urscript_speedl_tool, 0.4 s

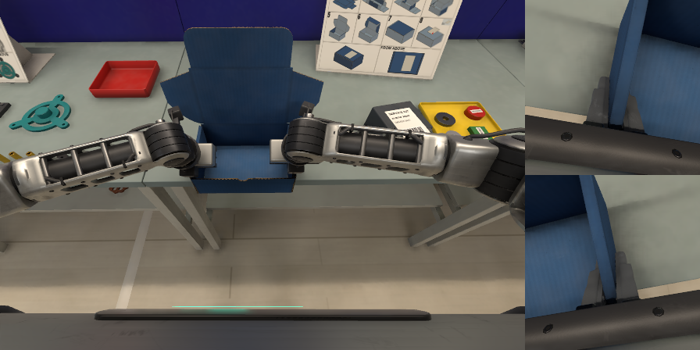R 71 466 348, 0 88 47, 100 0 0, 9. L -160 475 344, 0 89 46, 100 0 0, 9. Base. Head 0 57. Camera 505, 0 84 54, 100 0 0

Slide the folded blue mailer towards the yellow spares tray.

speedl(in_tool([-0.002, 0.000, 0.002, 0.00, 0.00, 0.00]), a=5) # right
rq_move(235) # right
speedl(in_tool([0.000, 0.000, 0.000, 0.00, 0.00, 0.00]), a=5) # left
rq_move(238) # left
set_base([0.000, 0.000, 0.000])
set_head([0.00, 0.00])
